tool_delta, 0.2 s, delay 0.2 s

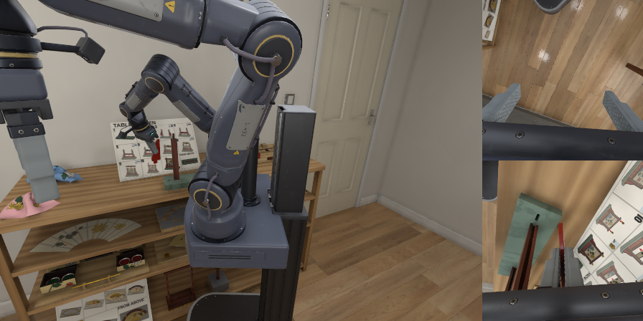R -391 372 1055, 23 92 31, -80 0 60, 5. L -249 129 271, 0 100 0, 71 0 -70, 110. Base. Camera 544, 1 36 93, 100 -3 0

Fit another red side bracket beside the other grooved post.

R520476540514498533495 L500500500500500500500 B500500500
